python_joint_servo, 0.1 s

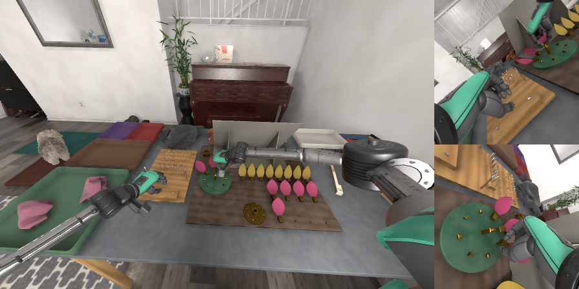R joints 75 49 -96 89 47 -37 24, 581 -209 62, 15 -21 -97, 84 55 2, 2, tips 15 35 124, 16 59 125, 7 45 63, -10 42 56, -22 42 51. L joints 44 47 -67 98 30 -21 29, 545 75 80, 34 -25 -91, -72 55 -42, 15, tips 15 -31 125, 21 -62 126, 4 -62 126, -12 -62 122, -28 -65 109. Torso joints 320. Base. Camera 109 -26 591, 76 -25 -60, -30 -95 2
right.servo_j([1.306, 0.859, -1.683, 1.552, 0.822, -0.643, 0.419])
right.gripper.move(0.002)
right.move_thumb(0.015, 0.035, 0.124)
right.move_index(0.016, 0.059, 0.125)
right.move_middle(0.007, 0.045, 0.063)
right.move_ring(-0.010, 0.042, 0.056)
right.move_little(-0.022, 0.042, 0.051)
left.servo_j([0.773, 0.813, -1.164, 1.718, 0.525, -0.370, 0.511])
left.gripper.move(0.015)
left.move_thumb(0.015, -0.031, 0.125)
left.move_index(0.021, -0.062, 0.126)
left.move_middle(0.004, -0.062, 0.126)
left.move_ring(-0.012, -0.062, 0.122)
left.move_little(-0.028, -0.065, 0.109)
torso.move(0.320)
base.move(0.000, 0.000, 0.000)

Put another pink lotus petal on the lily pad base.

right.servo_j([1.305, 0.861, -1.684, 1.552, 0.822, -0.642, 0.418])
right.gripper.move(0.000)
right.move_thumb(0.017, 0.053, 0.117)
right.move_index(0.019, 0.040, 0.117)
right.move_ring(-0.011, 0.042, 0.056)
right.move_little(-0.021, 0.041, 0.051)
left.move_thumb(0.015, -0.032, 0.125)
left.move_middle(0.004, -0.062, 0.125)
base.move(0.000, 0.000, -0.001)
